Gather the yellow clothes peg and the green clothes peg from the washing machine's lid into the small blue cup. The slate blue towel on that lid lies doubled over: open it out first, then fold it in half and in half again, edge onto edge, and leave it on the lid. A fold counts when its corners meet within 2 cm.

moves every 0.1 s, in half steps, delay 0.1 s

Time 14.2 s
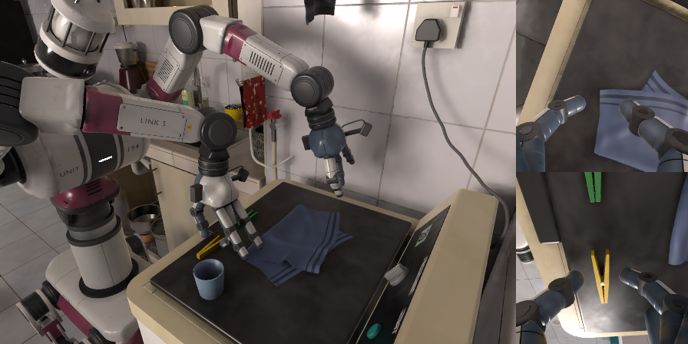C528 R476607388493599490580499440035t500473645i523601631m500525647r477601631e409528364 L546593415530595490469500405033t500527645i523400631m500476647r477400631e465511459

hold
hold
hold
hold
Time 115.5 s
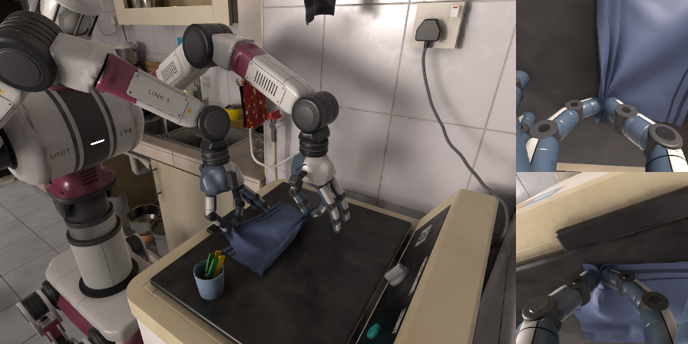C528 R483609401513598483578500562000t500489645i523591638m500506647r477594636e409513389 L529605406500600500420500560000t500510644i523423645m500492646r477422645e473520456

hold
Ri500496502r500495503
R503498500i500496502r500493504
R504490499i500495502r500493504
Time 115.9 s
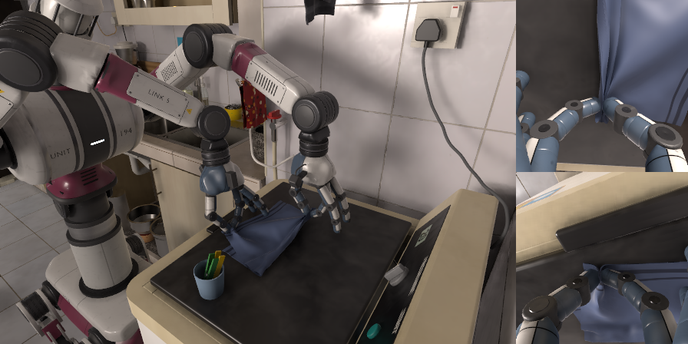C528 R483609401513598483578500562000t500489645i523585642m500506647r477587641e409513389 L529605406500600500420500560000t500510644i523423645m500492646r477422645e473520456

R507482496t500530481i500495502m500457467
R506476494t500525486i500494503m500463475r500496502
R506476494t500520490i500493503m500471483r500496502
R504480496t500517492i500495502m500474486r500497501
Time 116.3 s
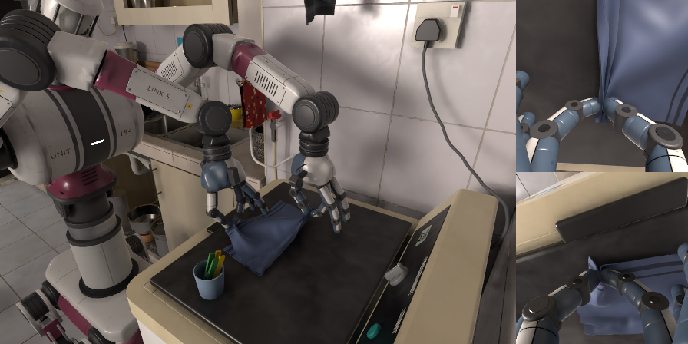C528 R484605400513598483578500562000t500489646i523578645m500506647r477579645e409512388 L529605406500600500420500560000t500510644i523423645m500492646r477422645e473520456

R506486497i500499500r500499500
R504490499
Ri500502499r500500499
R500498500i500502499
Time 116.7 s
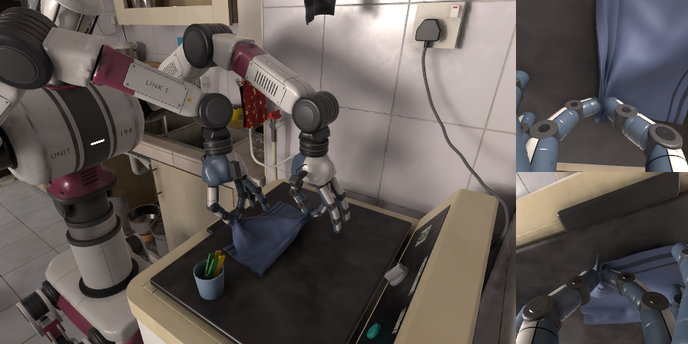C528 R485602400513598483578500562000t500489646i523576646m500506647r477577645e408512388 L529605406500600500420500560000t500510644i523423645m500492646r477422645e473520456

hold
hold
Rr500501500
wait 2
R503492500500496497500
R506484497501492496500
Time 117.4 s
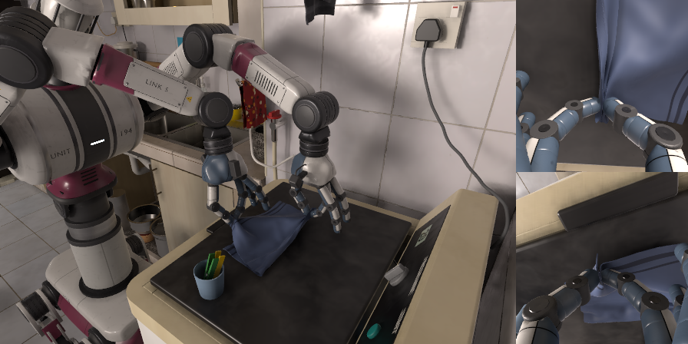C528 R485602400514598484578500563000t500489646i523577645m500506647r477578645e408511388 L529605406500600500420500560000t500510644i523423645m500492646r477422645e473520456

R508474494504486493500
R513468493504482490500
R521464487504476487500
R525464483504472487500
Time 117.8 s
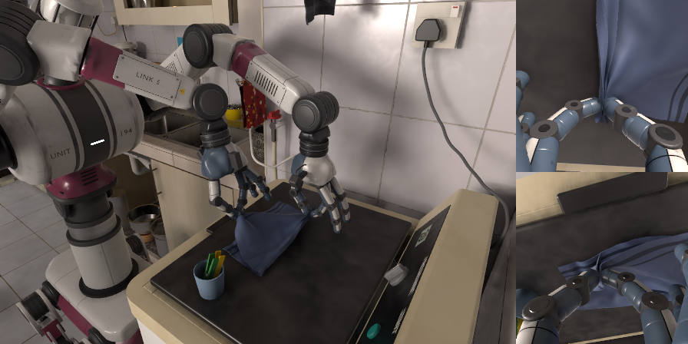C528 R487596398521597487571494571000t500489646i523577645m500506647r477578645e405510385 L529605406500600500420500560000t500510644i523423645m500492646r477422645e473520456

R532476472505470489500
R536492468505472489500e500526448
R536506465501476490500e505532455
R526516467498480493500
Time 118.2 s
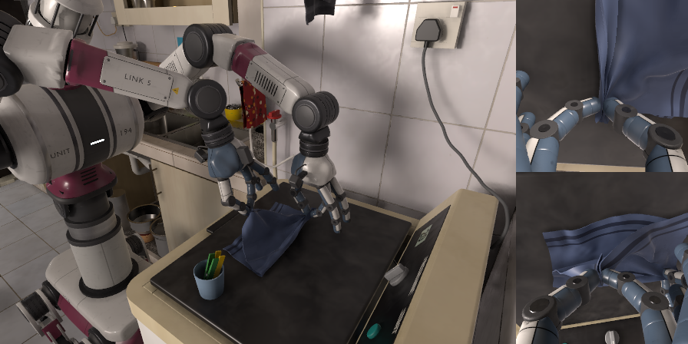C528 R494592393530595496554487583000t500489646i523577645m500506647r477578645e403512376 L529605406500600500420500560000t500510644i523423645m500492646r477422645e473520456

R504528482497492500500
R482534496495504509500
R469536506493510513500
R469536506493514513500
